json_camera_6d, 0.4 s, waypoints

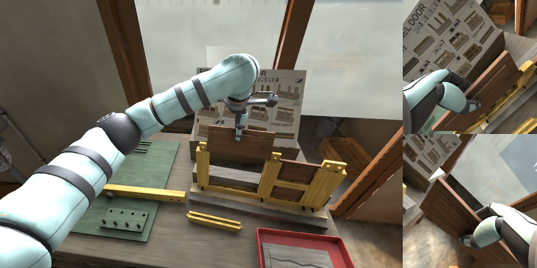R 573 56 318, 1 78 63, 25 -61 75, 9, tips 13 26 105, 21 47 106, 5 48 105. L 108 7 520, -4 94 34, -24 32 -92, 9, tips 13 -27 105, 21 -49 105, 6 -48 105. Base. Head 14 36. Camera 1460, -2 -78 -63
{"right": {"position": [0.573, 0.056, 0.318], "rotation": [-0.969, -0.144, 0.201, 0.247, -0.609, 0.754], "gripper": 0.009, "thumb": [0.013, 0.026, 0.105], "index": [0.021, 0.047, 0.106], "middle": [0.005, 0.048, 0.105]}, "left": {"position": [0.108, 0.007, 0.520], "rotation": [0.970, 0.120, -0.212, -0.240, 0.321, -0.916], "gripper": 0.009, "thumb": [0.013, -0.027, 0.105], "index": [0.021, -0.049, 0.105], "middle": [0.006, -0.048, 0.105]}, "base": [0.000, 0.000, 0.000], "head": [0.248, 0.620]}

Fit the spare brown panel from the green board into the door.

{"right": {"position": [0.573, 0.056, 0.318], "rotation": [-0.969, -0.143, 0.202, 0.247, -0.610, 0.753], "gripper": 0.000, "thumb": [0.016, 0.041, 0.100], "index": [0.018, 0.039, 0.103], "middle": [0.005, 0.044, 0.103]}, "left": {"position": [0.104, 0.021, 0.507], "rotation": [0.968, 0.129, -0.214, -0.248, 0.590, -0.768], "gripper": 0.000, "thumb": [0.015, -0.041, 0.101], "index": [0.018, -0.041, 0.103], "middle": [0.004, -0.042, 0.102]}, "base": [0.000, 0.000, 0.000], "head": [0.248, 0.621]}
